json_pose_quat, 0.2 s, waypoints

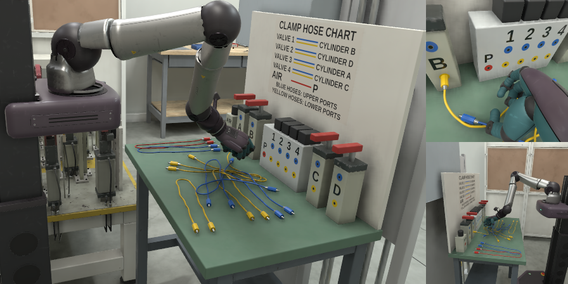R 571 11 914, 35 37 -86, 73 -69 0, 11, tips 17 29 106, 18 66 108, 7 44 74, -10 40 66, -21 39 60. Base. Camera -162 -1027 1393, 49 81 -33, 86 -50 7
{"arm": {"position": [0.571, 0.011, 0.914], "rotation": [0.104, -0.885, -0.383, -0.245], "gripper": 0.011, "thumb": [0.017, 0.029, 0.106], "index": [0.018, 0.066, 0.108], "middle": [0.007, 0.044, 0.074], "ring": [-0.010, 0.040, 0.066], "little": [-0.021, 0.039, 0.060]}, "base": [0.000, 0.000, 0.000]}

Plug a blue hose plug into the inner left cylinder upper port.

{"arm": {"position": [0.571, 0.011, 0.909], "rotation": [0.105, -0.884, -0.383, -0.245], "index": [0.017, 0.065, 0.107]}}
